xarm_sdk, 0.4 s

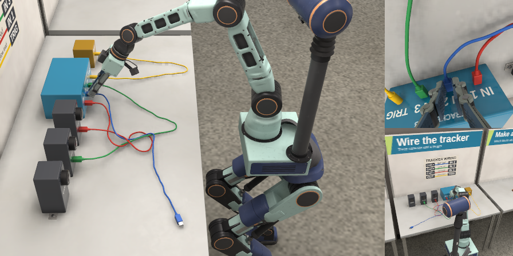R 649 -111 922, 56 0 -83, 0 100 0, 15. Base. Camera 365 1360 1988, -4 -76 -65, -100 4 2
arm.set_servo_cartesian([649.0, -111.0, 922.4, -180.0, 33.8, -179.7])
arm.set_gripper_position(92)
base.move(0.0, 0.0, 0.0)

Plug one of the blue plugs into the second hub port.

arm.set_servo_cartesian([649.1, -111.0, 923.4, -180.0, 33.9, -179.7])
arm.set_gripper_position(217)
base.move(-0.4, 0.0, 0.0)
